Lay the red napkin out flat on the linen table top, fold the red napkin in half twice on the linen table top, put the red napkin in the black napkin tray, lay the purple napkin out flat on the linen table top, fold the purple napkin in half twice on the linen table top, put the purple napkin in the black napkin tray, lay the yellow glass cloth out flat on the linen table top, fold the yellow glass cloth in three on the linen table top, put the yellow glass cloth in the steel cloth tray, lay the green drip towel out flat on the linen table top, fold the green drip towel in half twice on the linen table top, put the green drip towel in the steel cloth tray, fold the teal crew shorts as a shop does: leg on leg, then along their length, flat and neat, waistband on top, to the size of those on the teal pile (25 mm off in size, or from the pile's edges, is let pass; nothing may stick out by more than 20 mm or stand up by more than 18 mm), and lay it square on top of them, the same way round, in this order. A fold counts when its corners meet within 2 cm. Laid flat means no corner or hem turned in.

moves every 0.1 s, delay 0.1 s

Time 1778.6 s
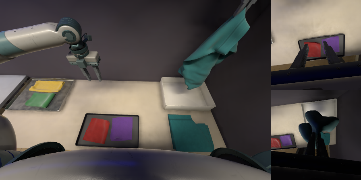C556 R603541371500600500596500471005e633501296 L440611345500600500600500497051e361551313

hold
hold
L499498498
hold
B500501500
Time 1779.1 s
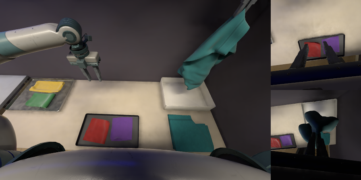C556 R603541371500600500596500471005e633501296 L440611345500600500600500497051e361551313

B500509500
B500522500
B500537500
B500548500
B500556500
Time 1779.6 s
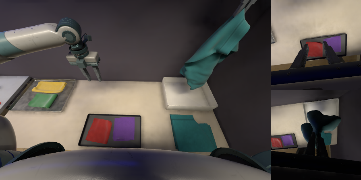C556 R602542371499600500596501471005e629501296 L438611345499600500600501496051e357551312

B500560500
B500560500
B500555499
B500547499
B500535500
